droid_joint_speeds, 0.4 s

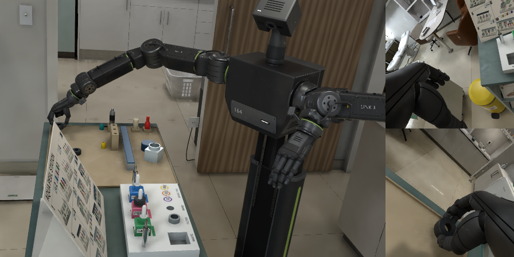R joints 89 84 -118 67 79 -30 35, 456 -678 50, 0 0 -100, 79 -62 0, 26, tips 12 23 104, 20 61 106, 5 62 105, -8 35 47, -18 34 43. L joints -4 105 16 123 85 -63 42, 453 342 290, 0 0 -100, -100 0 0, 81, tips 13 10 103, 18 -89 104, 3 -90 105, -11 -90 102, -24 -88 86. Torso joints 784. Base. Camera 1403 860 836, -69 -61 -39, -69 71 11

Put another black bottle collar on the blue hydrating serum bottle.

[0.04, 0.13, 0.17, 0.66, -0.18, -0.11, -0.22, 0.87, 0.001, 0.014, -0.007, -0.001, -0.006, -0.004, 0.000, -0.007, -0.002, 0.000, 0.000, 0.000, 0.000, 0.000, 0.000, -0.01, 0.01, 0.00, 0.00, 0.00, 0.01, 0.00, 0.00, 0.000, 0.000, 0.000, 0.000, 0.000, 0.000, 0.000, 0.000, 0.000, 0.000, 0.000, 0.000, 0.000, 0.000, 0.000, 0.000, 0.000, 0.000, 0.000]
